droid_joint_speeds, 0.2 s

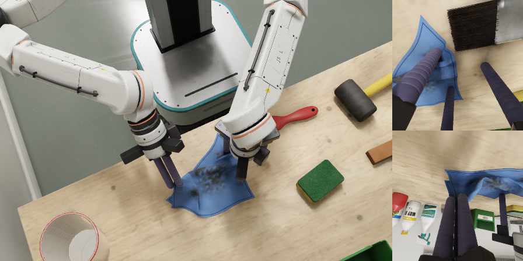R joints 112 67 78 109 53 75 142, 705 -321 974, 65 5 -76, -70 45 -56, 9. L joints 106 -17 67 30 -24 -108 75, 711 -149 913, 0 -1 -100, 7 100 -1, 83. Torso joints 604. Camera 981 -335 1958, -35 10 -93, 42 91 -5

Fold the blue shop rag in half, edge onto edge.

[0.00, 0.00, 0.00, 0.00, 0.00, 0.00, 0.00, 0.97, 0.04, 0.08, -0.02, 0.16, 0.00, 0.06, 0.10, 0.22, 0.000]
